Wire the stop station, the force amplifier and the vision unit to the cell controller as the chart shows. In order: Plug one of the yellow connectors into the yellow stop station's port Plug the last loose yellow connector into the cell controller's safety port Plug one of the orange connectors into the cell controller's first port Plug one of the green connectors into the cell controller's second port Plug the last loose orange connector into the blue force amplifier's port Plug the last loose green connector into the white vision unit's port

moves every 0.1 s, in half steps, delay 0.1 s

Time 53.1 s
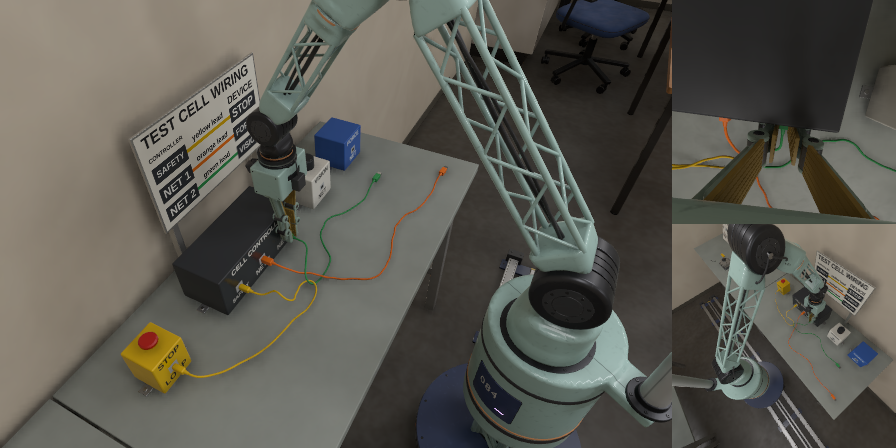C545 R461728477500600503549497587015e523549438

R503500497
hold
hold
hold
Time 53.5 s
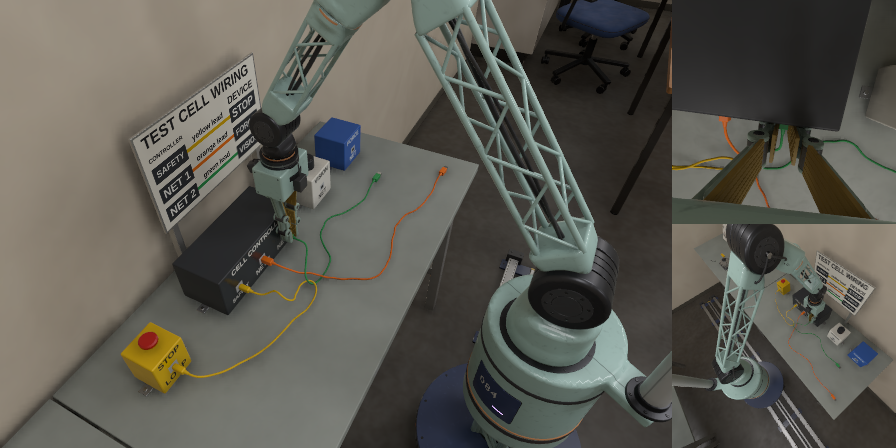C545 R461728477499600504549497587015e524549438

hold
R502500498500500500514
R500498498500500500513
hold
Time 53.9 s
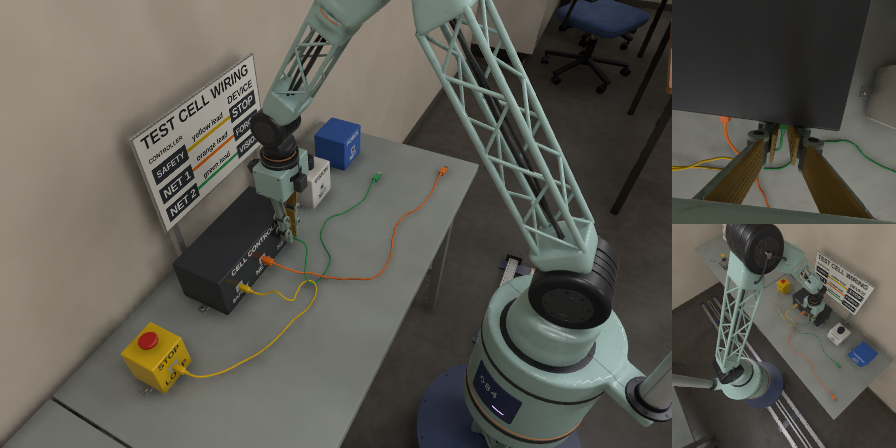C545 R461728477498600504549497587016e524548437

R500498500
R502494500
R504486499
R509476496
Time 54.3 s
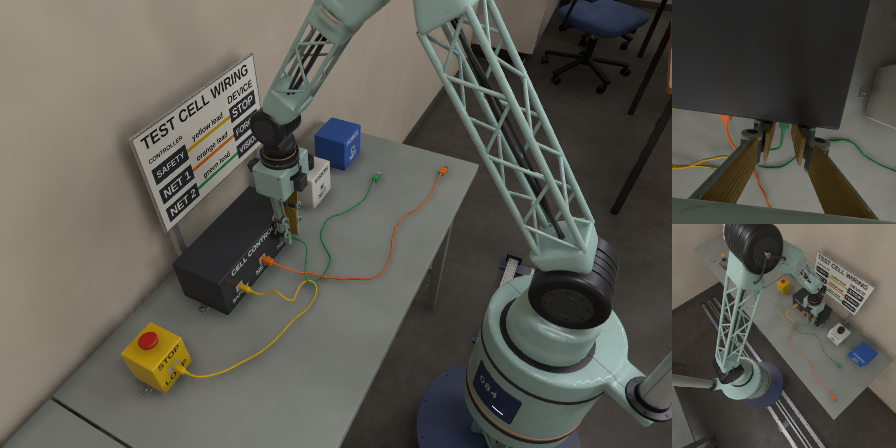C545 R462727477498600504549497587028e525548437

R517468496498502498500
R542460505498510498500
R563462521500520500532
R581472539500528500500
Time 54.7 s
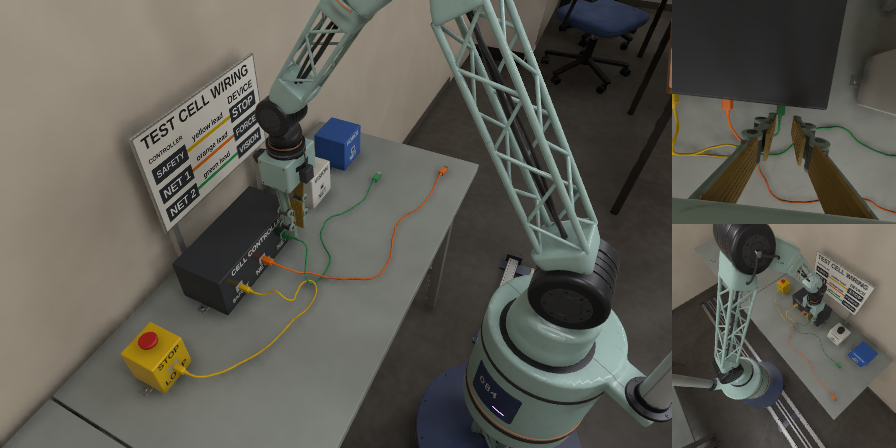C545 R470719478499600504555497584028e534542435

R590486553500532498500
R593496562498534498500
R595498561498536498500
R594502565501534496500
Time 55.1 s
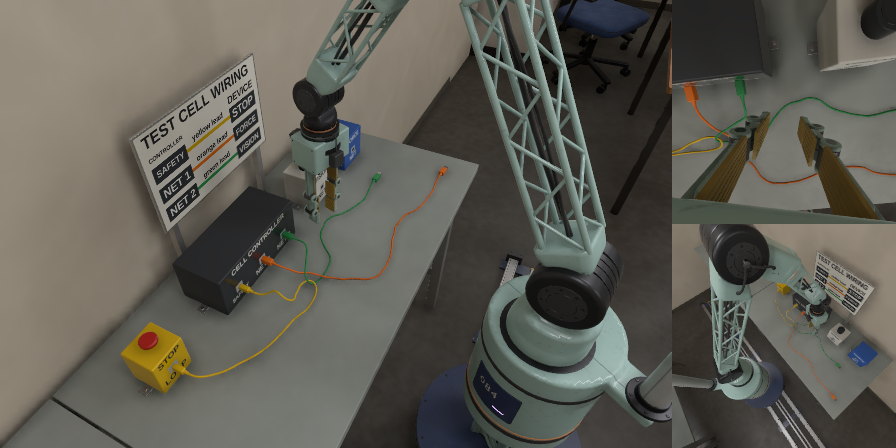C545 R488717488498600503571499570058e544539439

R594504566501534496500
R591504570503534497500
R591504570503534495500
R591502568503534495500
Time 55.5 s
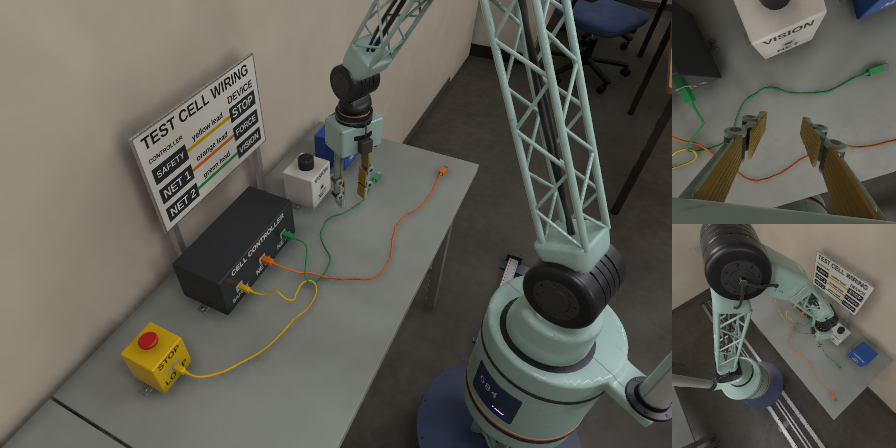C545 R511717504499600503588500547060e557537448

R594500566503534495500
R594496563503534497500
R594498563503534497500
R594500566501534494500
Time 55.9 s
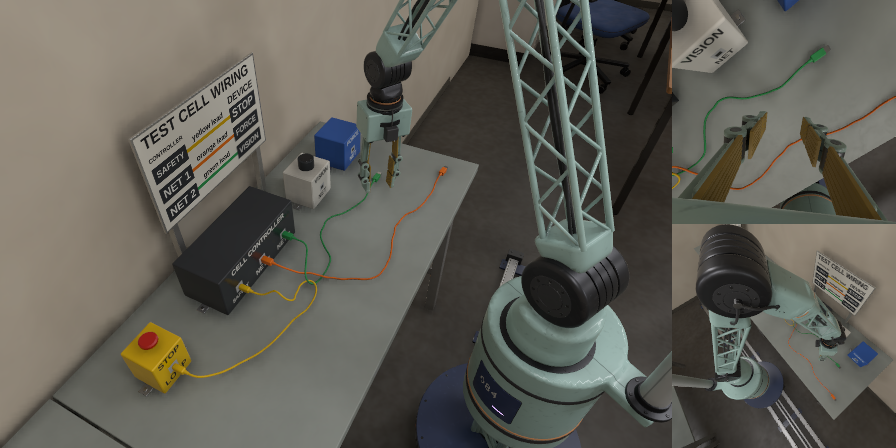C545 R529717515499600502596500526060e564537453

R593504570501534494500
R593504570503534495500
R593506568503534495500
R592506566503534495500
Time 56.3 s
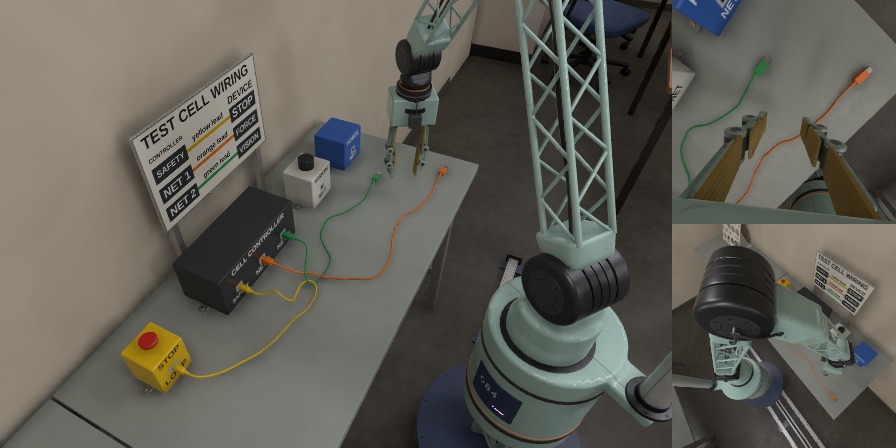C545 R551717530501600502600500498060e577538463

R591506568501534494500
R593506568501534494500
R593508568503536495500
R585518560503536497500
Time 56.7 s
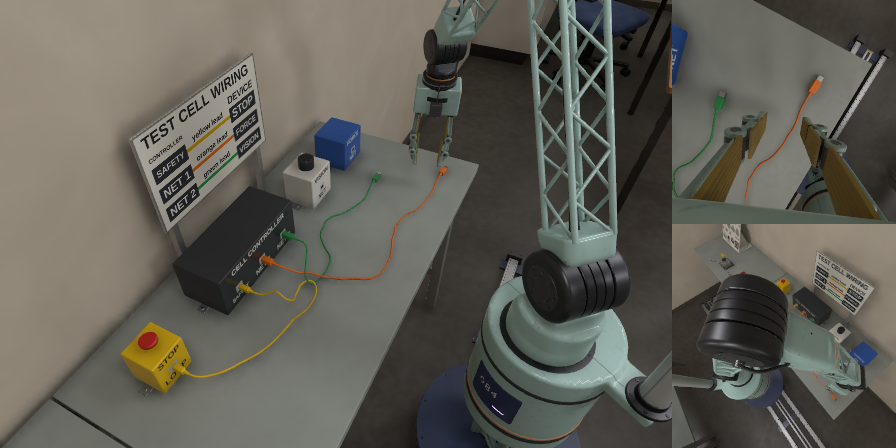C545 R571719543502600501596499473060e586541471

R570530551503534497500
R549540536503534495500
R528542521503532495500
R510534510503526497500
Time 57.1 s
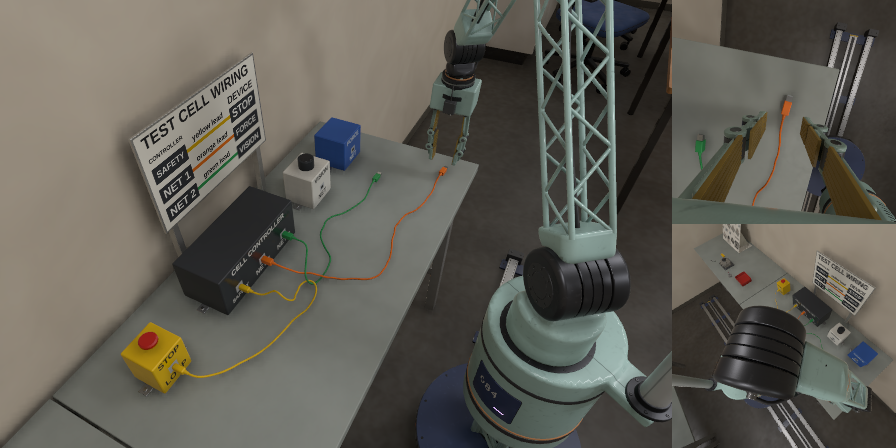C545 R582725550502600500588498452060e591545479

R501524504503518497500
R498510502503510497500
hold
R500500500
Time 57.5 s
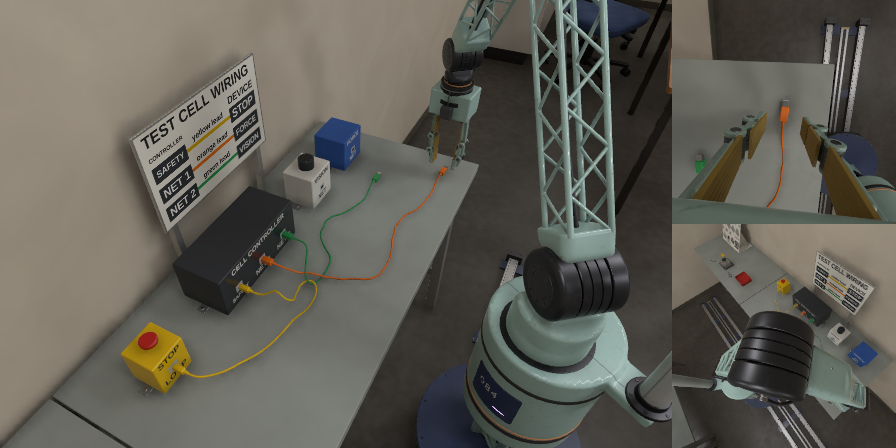C545 R583729551504600501582497442060e590548482

hold
R500504500500500500468
R502520500500498500500
R502538500500496500500
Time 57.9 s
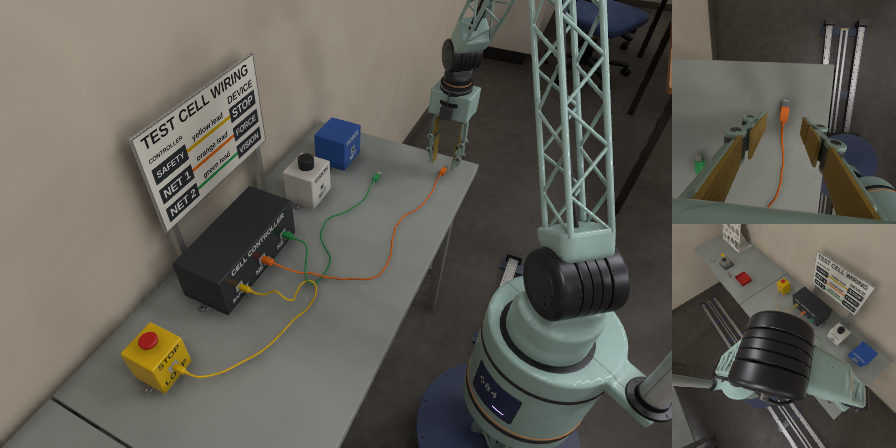C545 R583730551504600501582497443057e590548483

R502544500
R500538500
R500524500
R500516500
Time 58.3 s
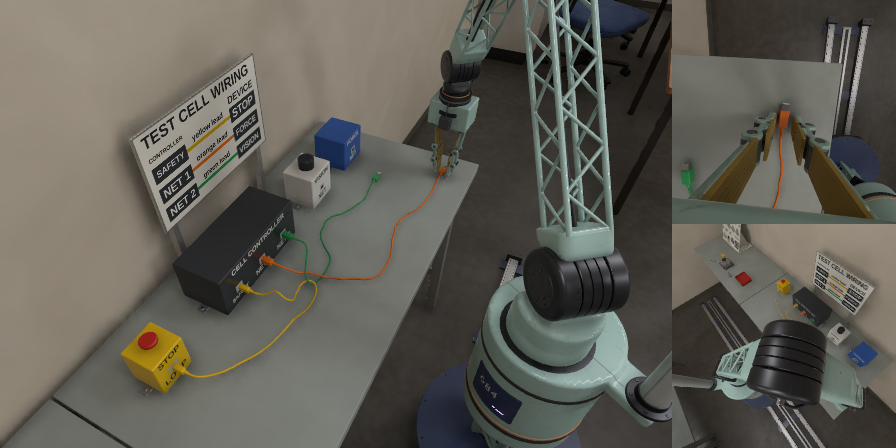C545 R583738551504600501583497444028e589553489

hold
hold
hold
R500500500500500500472
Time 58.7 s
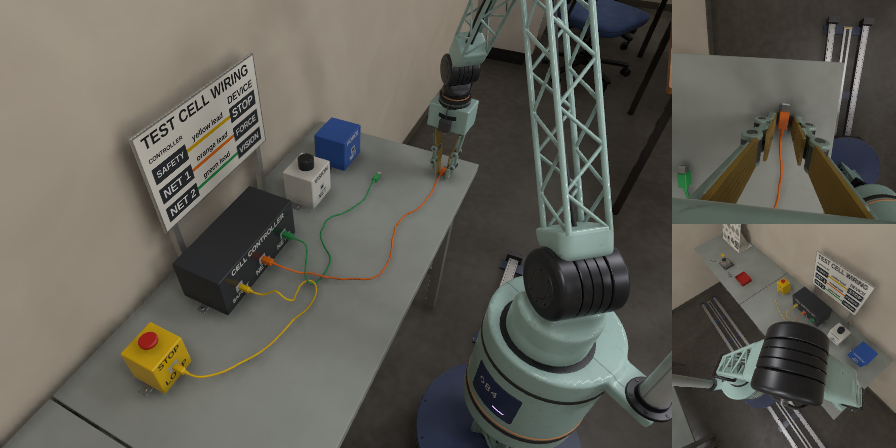C545 R583739551504600501583497444028e589553490

hold
hold
R498500502
hold
hold
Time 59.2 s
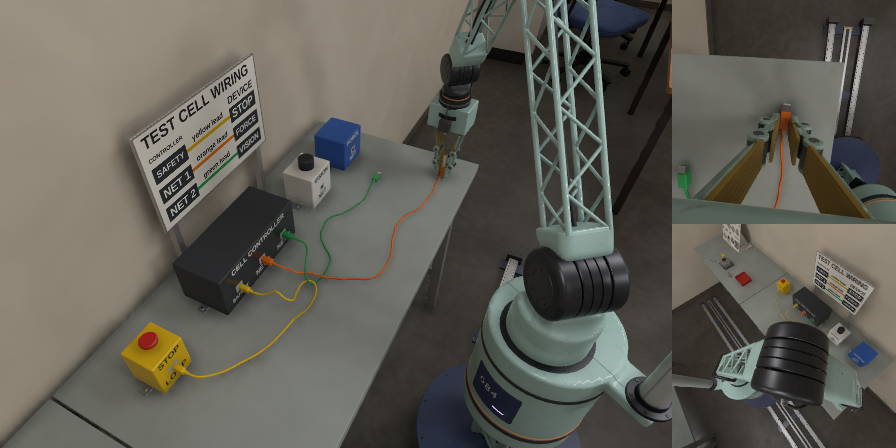C545 R583739551504600501583497444015e589553490

hold
hold
R500484498
R500466498500498500500
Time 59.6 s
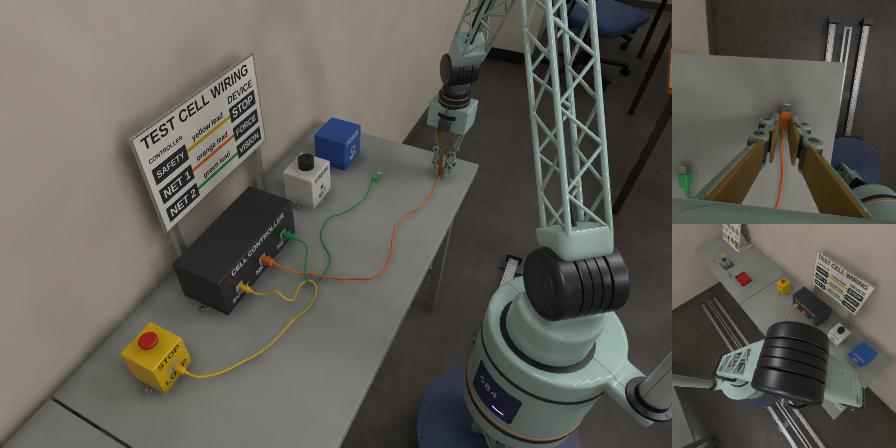C545 R583739551504600501583497444015e589553490

R494452499500488500500
R487456503500478500500
R474462504498470500500
R464470506498466500500
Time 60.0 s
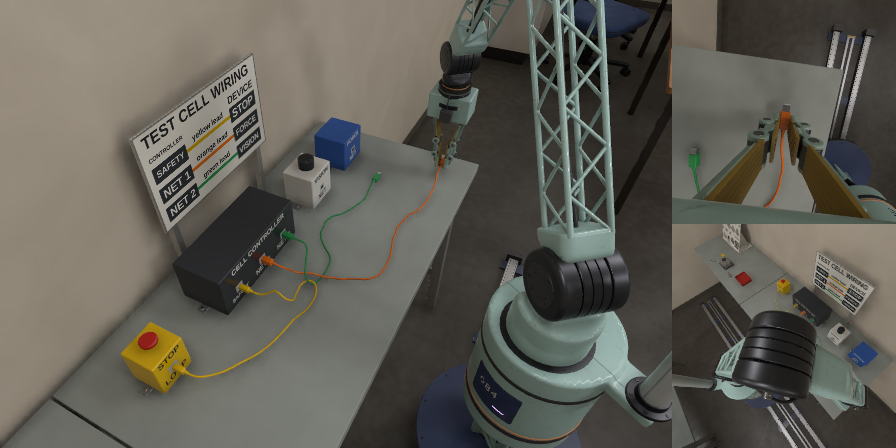C545 R580729551504600502590498456015e589548482

R457478509498464500500
R455484508500464500500
R451492507500464502500
R449492507500464502500
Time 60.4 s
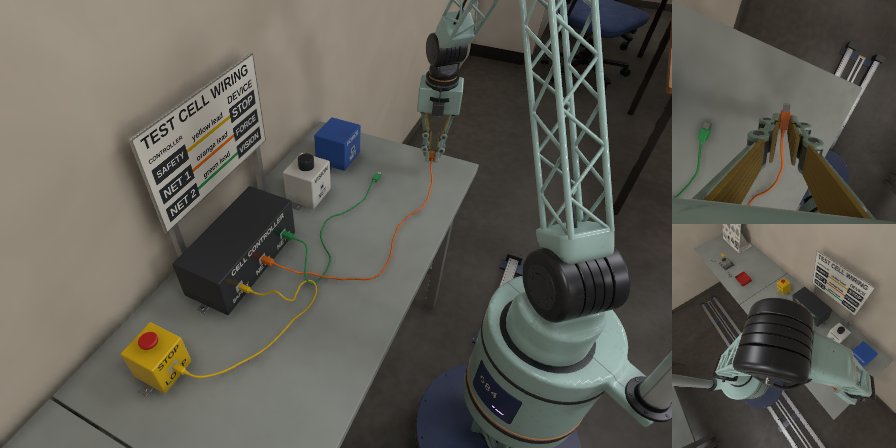C545 R570725554504600502598496482015e583547481

R449494509500464502500
R449498509500464502500
R447500508502464502500
R447500506502464502500
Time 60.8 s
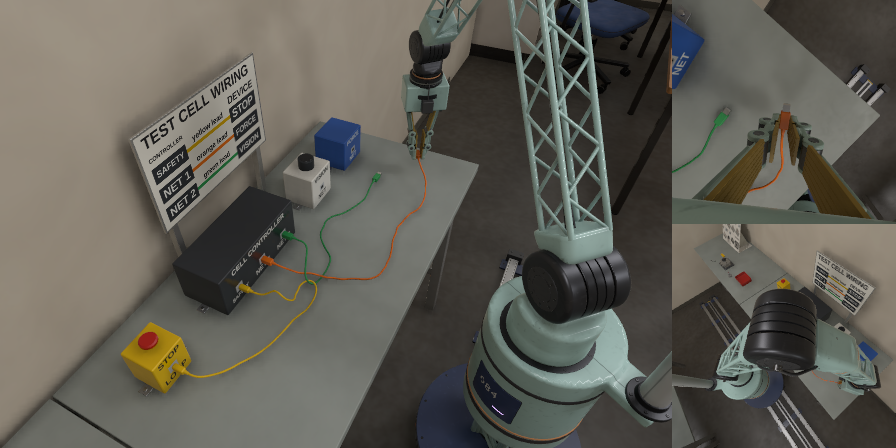C545 R558724557503600503599496509015e577549481

R447498506502464502500
R449500509500464502500
R449502509500464502500
R449504509500464502500
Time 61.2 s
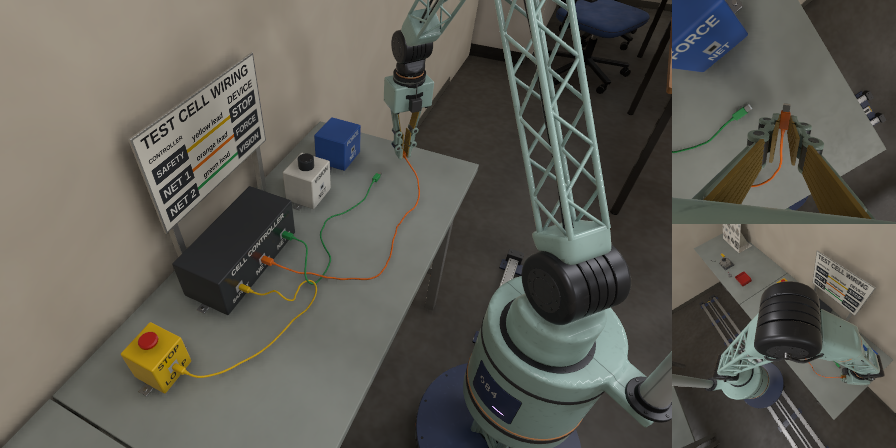C545 R547724559503600503593496536015e571551482

R449504509500464502500
R451506509500466502500
R452506514502466502500
R451506516502464502500
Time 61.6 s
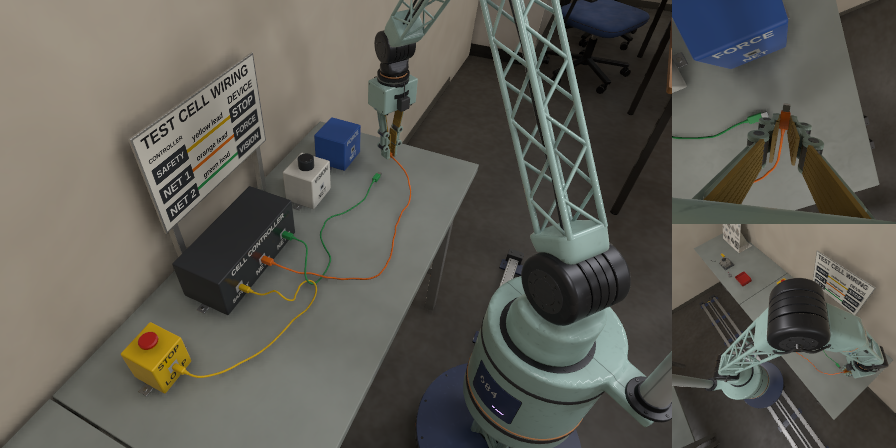C545 R535725562502600503581497559015e565554484

R451508518502464502500
R453510516500464502500
R455510518502464502500
R457508519502466502500
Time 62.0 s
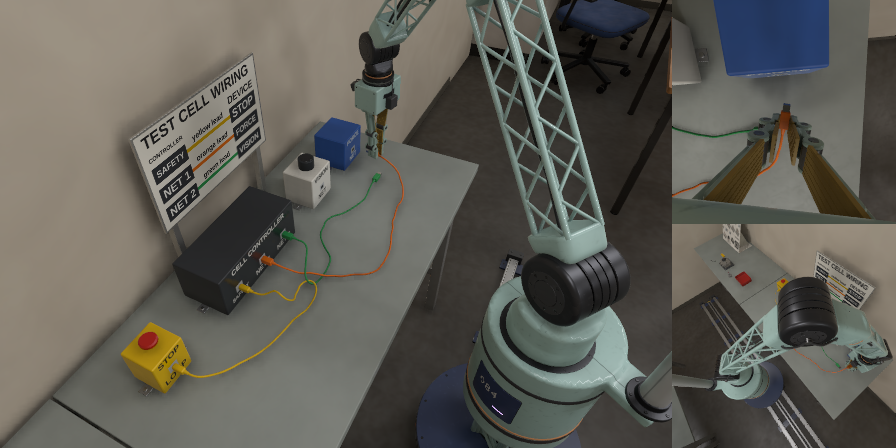C545 R525727565501600503564497577015e561557486

R467506517502472502500
R481506510502480502500
R493502505502490502500
hold
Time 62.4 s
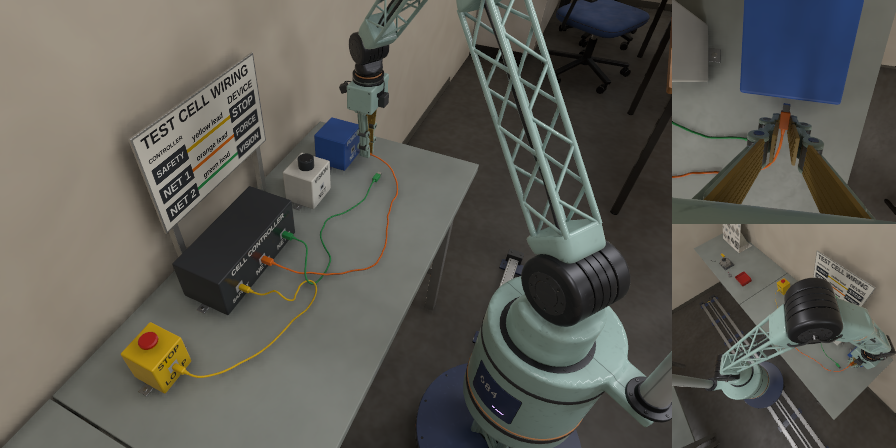C545 R518728568499600504549497587015e557561488

R500498500
hold
hold
R495502503
